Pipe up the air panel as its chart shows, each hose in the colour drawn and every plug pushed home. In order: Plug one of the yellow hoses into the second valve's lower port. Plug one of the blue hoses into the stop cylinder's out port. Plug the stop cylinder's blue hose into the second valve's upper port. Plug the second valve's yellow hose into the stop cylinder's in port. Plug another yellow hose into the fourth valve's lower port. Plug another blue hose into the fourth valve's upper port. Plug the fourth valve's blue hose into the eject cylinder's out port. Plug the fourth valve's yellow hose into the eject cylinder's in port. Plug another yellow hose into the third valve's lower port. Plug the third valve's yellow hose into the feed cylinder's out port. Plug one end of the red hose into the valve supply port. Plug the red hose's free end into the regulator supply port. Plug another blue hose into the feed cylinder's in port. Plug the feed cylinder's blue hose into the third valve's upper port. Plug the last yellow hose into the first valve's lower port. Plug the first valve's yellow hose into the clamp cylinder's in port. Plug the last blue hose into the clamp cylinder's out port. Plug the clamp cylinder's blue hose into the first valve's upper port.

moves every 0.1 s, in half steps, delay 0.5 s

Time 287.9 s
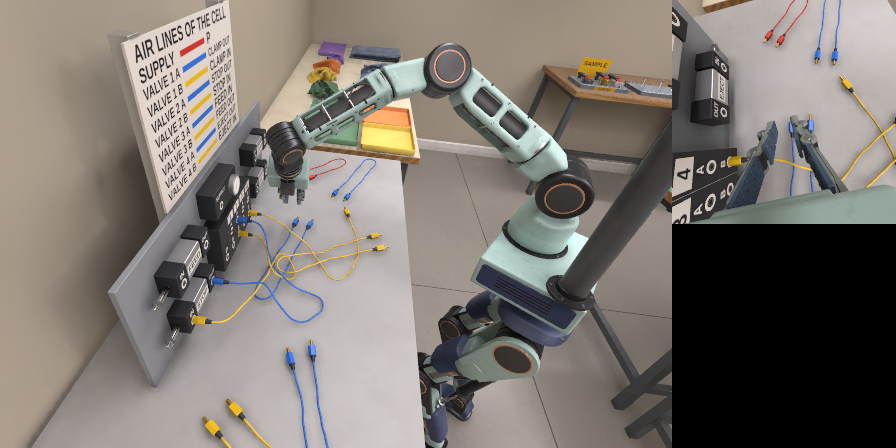C539 R478648461503585553600500494025e555552445

hold
hold
R500520502500502500500
R498540502500504498500
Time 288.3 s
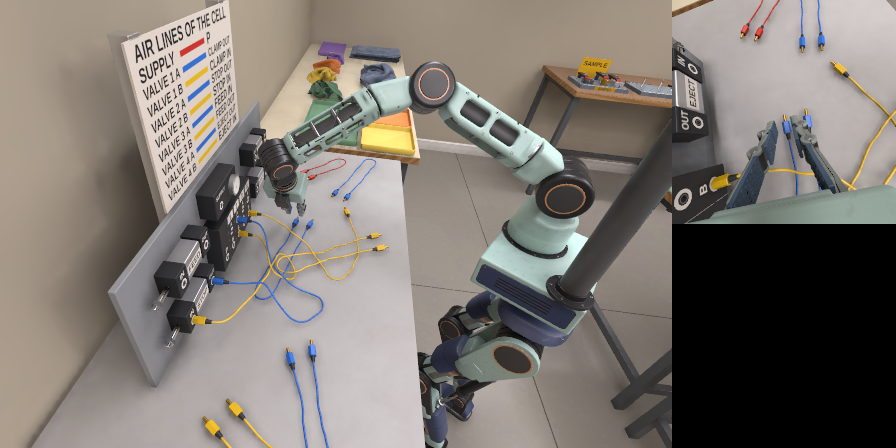C539 R479658462510585552598500482025e550561445

R498546500500504498500
R498538500
R500522500
R500510500
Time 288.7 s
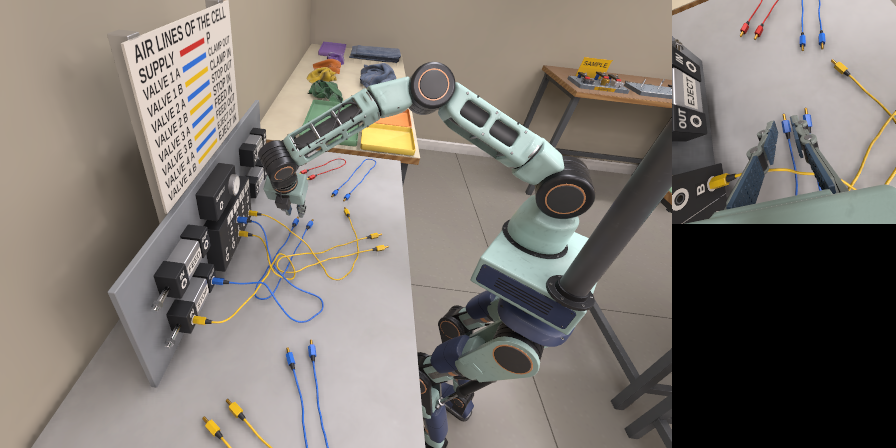C539 R479659462509585552598500482025e550561445

R500504500500502500500
hold
R500504500500500500500
R502504500500500500475
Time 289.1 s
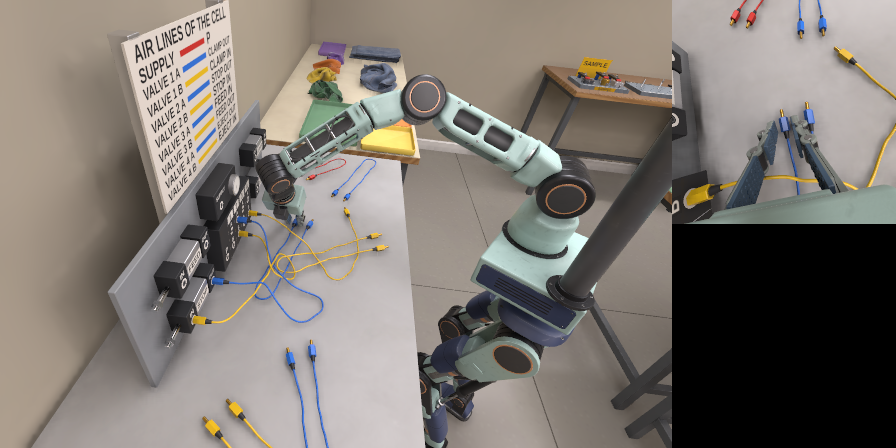C539 R479668462511585552598499479025e547567444

hold
hold
R502504500
hold
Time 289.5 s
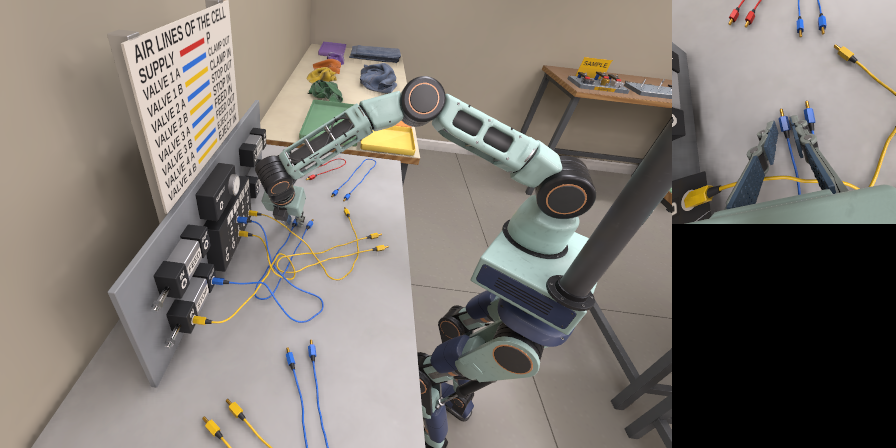C539 R479668462512585552598500479025e547568444

hold
hold
hold
R502480498
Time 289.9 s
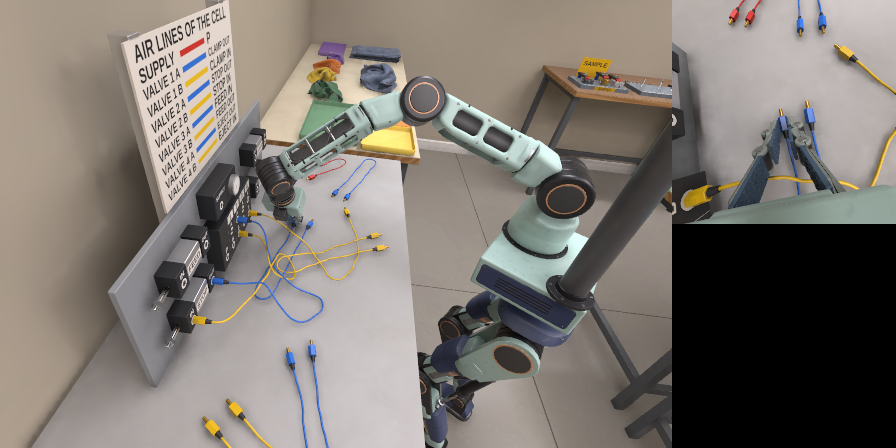C539 R479668462511585552598500479014e547568444

R501452494500498500500
R505418491500488500500e527442507
R515398488500476500500e546418513
R527390487500460500500
R535394486500448498500
R537400486500440498500
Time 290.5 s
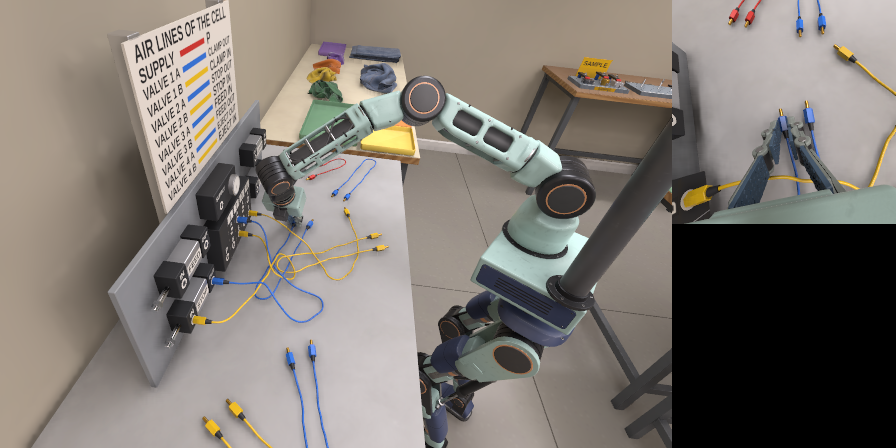C539 R479667462512585552598500479013e547567444

R535410486498438496500e604406517
R525422487498436496500e600424515
R513438491500438498500e592440510
R499456490500438498500e576458512
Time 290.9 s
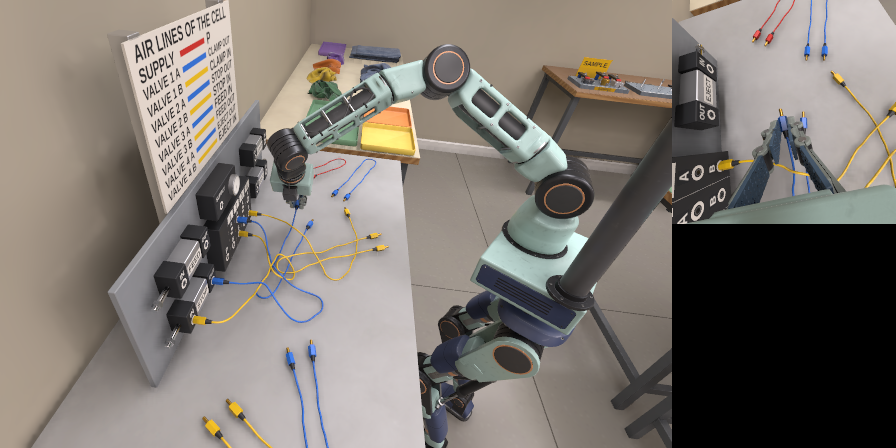C539 R482647459501584553600501497013e557550446

R487472489498436498500e560476520
R473494491498436500500e538496534
R463514492498436500500e518516550
R451528493500436500500e497534567
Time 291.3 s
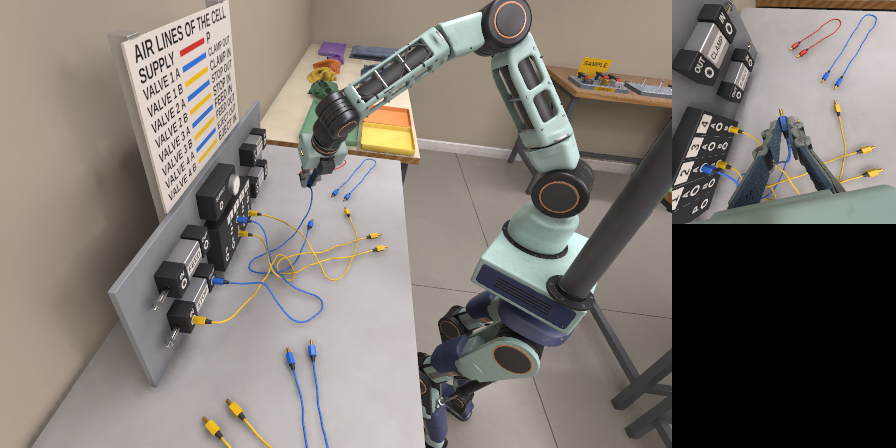C539 R489627456477585548590500543013e579528448

R445538494500436500500
R441548496498446500500
R441558498498460502500
R444566502500478502500
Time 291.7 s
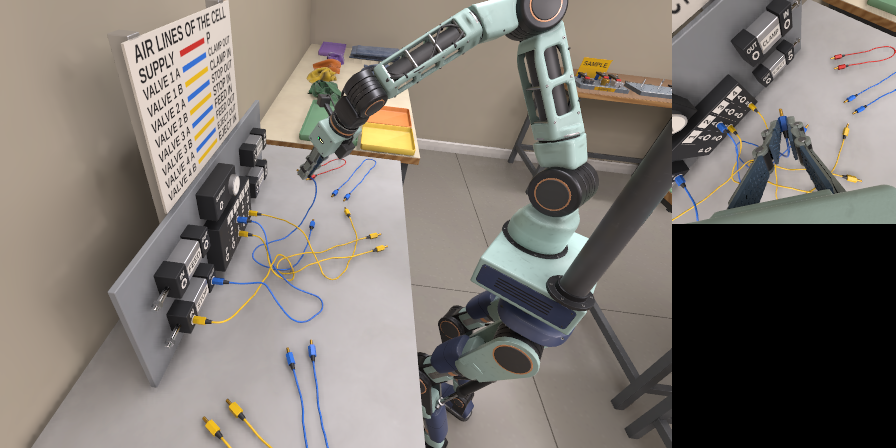C539 R486621454456585530556500583013e592524455

R448566504
R456548503
R466526504
R480508502
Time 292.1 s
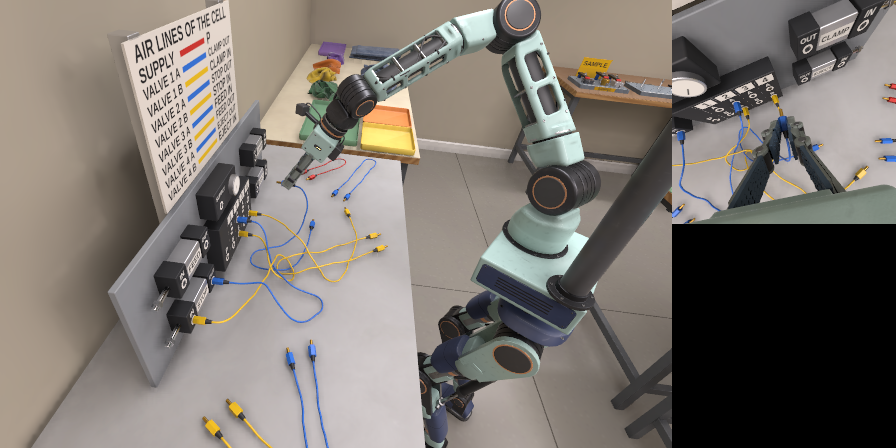C539 R475629453449585511520500598013e588533468

hold
R500500500500500500500
R502500500
Re503506506
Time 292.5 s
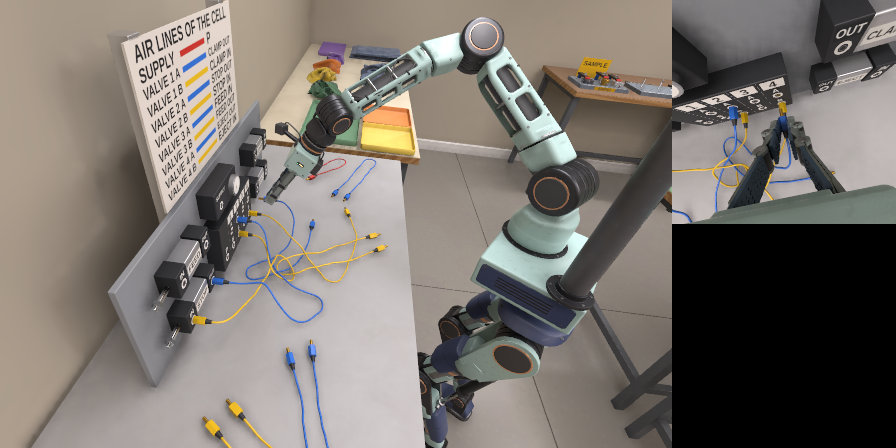C539 R463642453447585505510500600013e576546472

hold
hold
hold
R492500501
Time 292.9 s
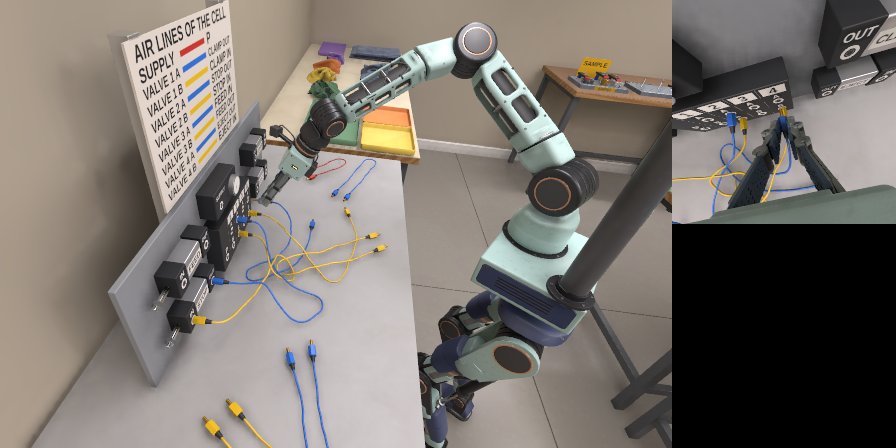C539 R462643454447585505510500600013e576547472

R482500502
R480500500
R482500500
R484498502500500502500
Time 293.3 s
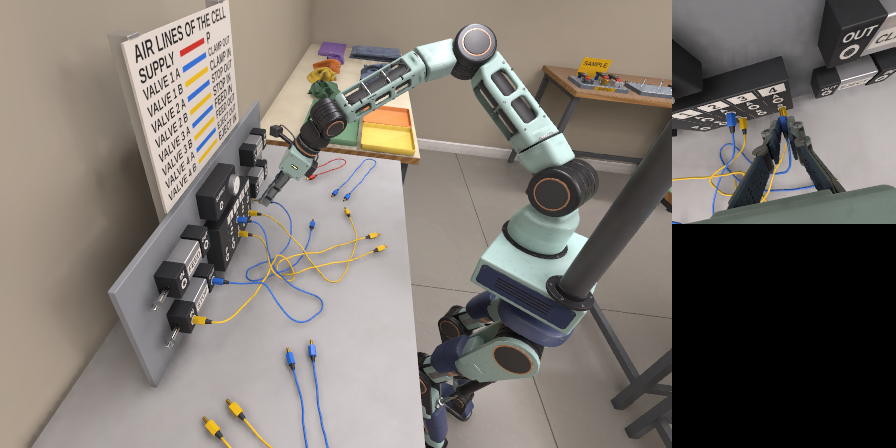C539 R462643454447585505510500600013e576548472

R486500502
R484500502
R480498502500500502500
R478498502500500504500
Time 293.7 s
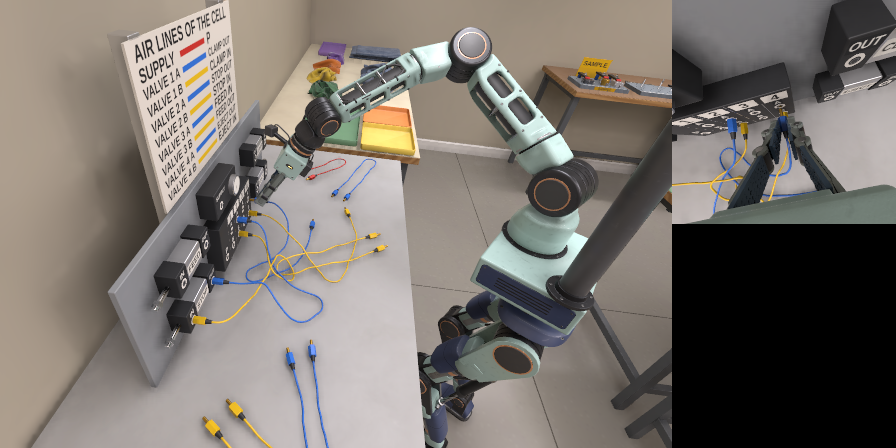C539 R458643454448585505510500600013e573550472

R480498502
R478498502501500506500
R476498501
R480498500
